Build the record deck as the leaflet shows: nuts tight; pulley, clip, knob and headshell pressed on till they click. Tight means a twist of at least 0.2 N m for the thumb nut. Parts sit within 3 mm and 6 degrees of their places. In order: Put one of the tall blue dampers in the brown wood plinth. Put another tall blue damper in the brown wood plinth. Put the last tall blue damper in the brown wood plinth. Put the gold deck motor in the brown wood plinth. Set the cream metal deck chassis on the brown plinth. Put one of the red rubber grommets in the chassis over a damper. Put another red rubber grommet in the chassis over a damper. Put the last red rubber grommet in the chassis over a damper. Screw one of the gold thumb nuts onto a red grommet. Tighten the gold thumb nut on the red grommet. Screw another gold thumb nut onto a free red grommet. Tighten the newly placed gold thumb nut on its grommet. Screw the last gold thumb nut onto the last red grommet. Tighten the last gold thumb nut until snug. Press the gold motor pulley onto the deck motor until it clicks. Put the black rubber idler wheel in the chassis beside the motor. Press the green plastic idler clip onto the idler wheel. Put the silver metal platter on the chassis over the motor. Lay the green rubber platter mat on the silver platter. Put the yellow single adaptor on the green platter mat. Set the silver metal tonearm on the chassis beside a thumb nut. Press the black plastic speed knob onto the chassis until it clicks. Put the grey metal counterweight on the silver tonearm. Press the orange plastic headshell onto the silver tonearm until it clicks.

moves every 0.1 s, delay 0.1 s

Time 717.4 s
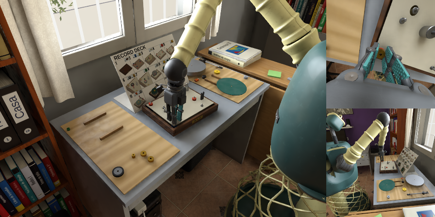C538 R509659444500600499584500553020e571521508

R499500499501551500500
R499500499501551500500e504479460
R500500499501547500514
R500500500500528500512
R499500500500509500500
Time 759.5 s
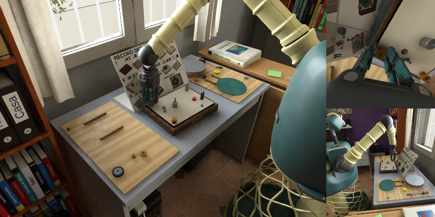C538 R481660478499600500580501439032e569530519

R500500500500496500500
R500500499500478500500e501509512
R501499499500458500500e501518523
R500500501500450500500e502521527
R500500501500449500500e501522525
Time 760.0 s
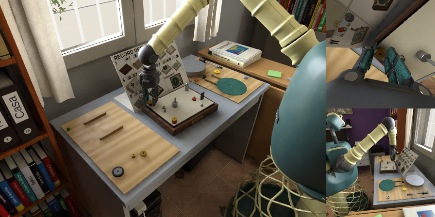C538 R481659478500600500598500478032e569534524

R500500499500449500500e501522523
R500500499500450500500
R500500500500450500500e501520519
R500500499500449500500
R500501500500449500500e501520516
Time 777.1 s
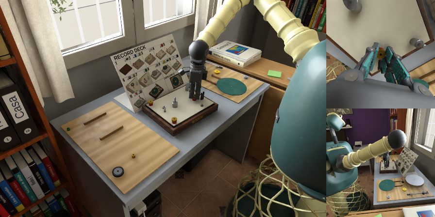C538 R536659488500600500529500596023e611554569

hold
hold
R500499500
R500495500
R501491500
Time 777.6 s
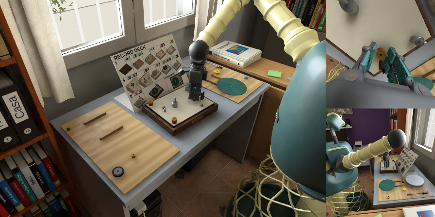C538 R536659488500600500532500595032e611553569

R501490500
R500492499e503500501
hold
R500499500
R500499500
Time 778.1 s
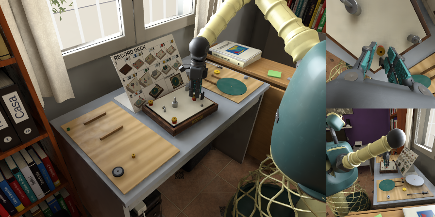C538 R536655488500600500532500595032e613553569

R500499499500500500468
hold
hold
R500500500
hold
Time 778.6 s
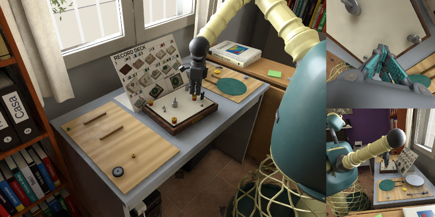C538 R536655488500600500532500595000e613552569

hold
R500503500
R500508500
R500508500500510500500
R500504500500528500500e498496497
R500503500500540500500e498493495
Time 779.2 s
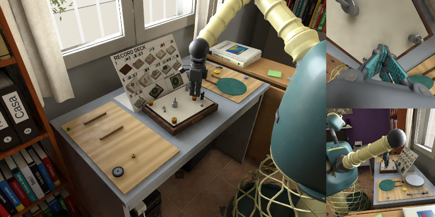C538 R536657488500600500538500593000e612552569

R499503500500544500500e498491494
R499502500500544500500
R500502500500544500500e498489493
R500502500500544500500
R500503500500544500500e497489492
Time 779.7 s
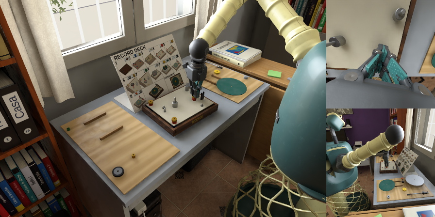C538 R536657488500600500596500529000e611545565

R500503500500545500500
R500503500500545500500e498488491
R500500500500534500500
R500497500500516500500
R500495500
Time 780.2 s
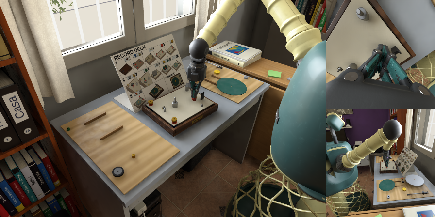C538 R536657488500600500592500461000e611540561

R500496500
hold
hold
R500500500500478500500e500510507
R500500499500455500500e501517512
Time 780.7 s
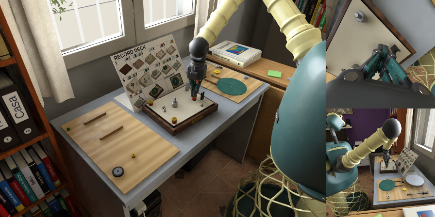C538 R536656488500600500591500458000e612539561

R500500500500449500500e501517511
R500499499500450500500e501515509
R500499499500450500500e501515509
R500500500500450500500
R500501500500450500500e500513507
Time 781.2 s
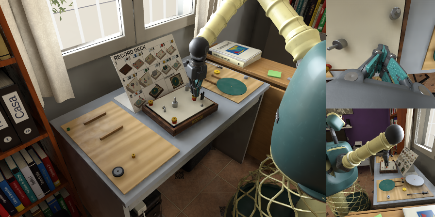C538 R536656488500600500584500555000e612549567

R500500499500450500500e500514507
R500500499500450500500e500513506
R500500500500450500500e500512506
R500500500500450500500
R500500500500450500500e500511505
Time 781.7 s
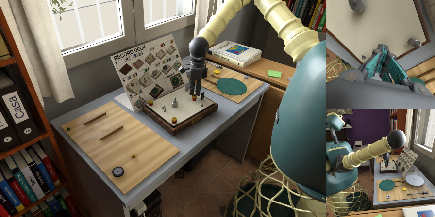C538 R536656488500600500503500600000e613555571

R500500499500450500500
R500501499500450500500e500511505
R500500499500450500500
R500500500500450500500e500510504
R500499500500450501500
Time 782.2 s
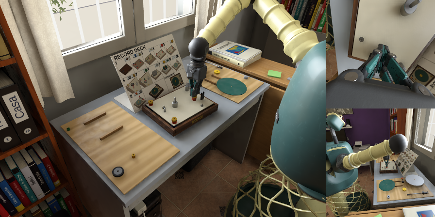C538 R536656488501600500425501567000e612560573

R500500500500450501500e501509504
R501500499500450500500e499509503
R500500499500450500500e499509503
R500500500500450500500
R500500500500450500500e500508503
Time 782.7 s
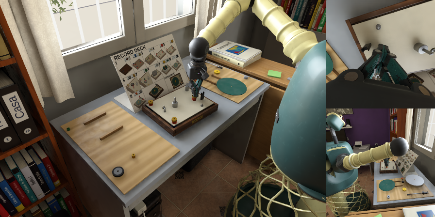C538 R536656488500600500403500477000e613565575

R500499500500450500500
R500500500500450500500e500509503
R500500499500452500500
R500504500500469500500
R500507499500491500500
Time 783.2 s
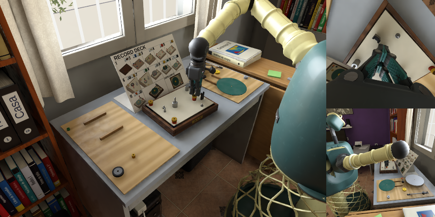C538 R536656488500600500468500405000e612569576

R500506499500518500500e498502500
R500502499500540500500e499499499
R500503500500549500500
R500503500500551500500e500494498
R500503500500551500500
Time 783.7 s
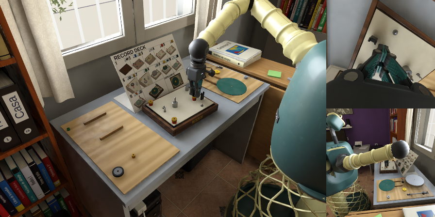C538 R536657488500600500430500428000e612568576

R499502500500551500500e499494497
R499502500500551500500
R500502500500551500500e499494497
R500502500500551500500
R500502500500551500500e499493497
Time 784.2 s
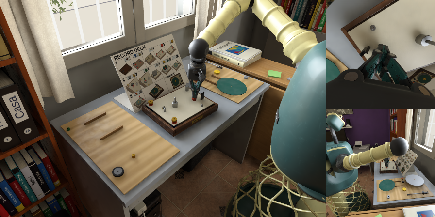C538 R536657488500600500401500516000e612564574

R500502499500551500500
R500502499500552500500e499493497
R500502499500552500500
R500502500500551500500e499492496
R500502499500551500500
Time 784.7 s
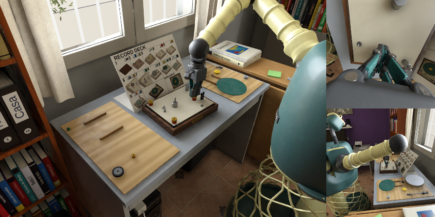C538 R536657488500600500458500591000e612559572

R500502499500551500500e499492497
R500502499500551500500
R500502499499551500500e499490494
R500502499500551500500e499491495
R500502499500551500500
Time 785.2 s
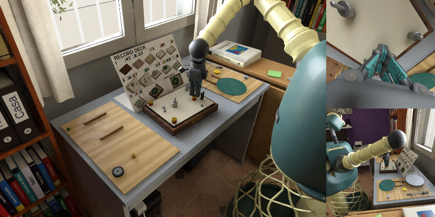C538 R536657488500600500550500586000e612554570

R500502499500551500500e498488493
R500502499500552500500
R500502500500552500500e498488493
R499502500500551500500
R499502500500550500500e498487491
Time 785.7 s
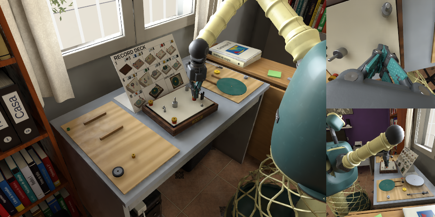C538 R536657488500600500600500507000e611547566

R499500500500536500500
R500496500500515500500
R500495499
hold
hold
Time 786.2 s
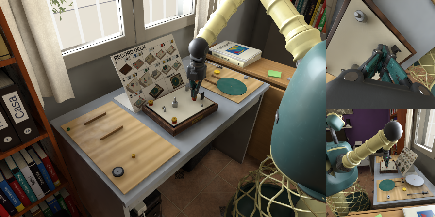C538 R536656488500600500591500458000e611542563

hold
R501500500500479500500e501508506
R501500500500458500500e501515510
R500500500500451500500e501516510
R499500500500450500500
